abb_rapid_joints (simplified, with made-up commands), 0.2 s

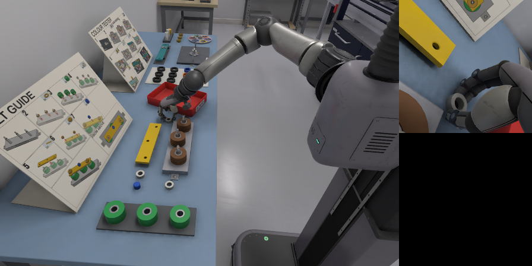R joints 105 64 47 98 54 36 -113, 544 -299 813, 0 0 -100, 99 -15 0, 18, tips 12 24 104, 20 55 105, 5 55 105, -9 36 47. Torso joints 744. Base. Camera 374 466 1396, 5 -77 -64, -100 -9 3
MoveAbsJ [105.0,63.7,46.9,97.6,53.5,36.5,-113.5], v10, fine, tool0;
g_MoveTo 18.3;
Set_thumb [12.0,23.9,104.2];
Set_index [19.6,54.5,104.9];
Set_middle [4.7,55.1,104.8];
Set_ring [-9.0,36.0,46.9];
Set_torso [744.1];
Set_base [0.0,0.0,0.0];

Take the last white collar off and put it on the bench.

MoveAbsJ [105.4,63.9,46.9,97.9,53.7,36.7,-113.7], v10, fine, tool0;
g_MoveTo 19.7;
Set_thumb [12.0,22.3,104.2];
Set_index [19.6,56.0,104.9];
Set_middle [4.7,56.6,104.8];
Set_ring [-9.1,36.1,46.8];
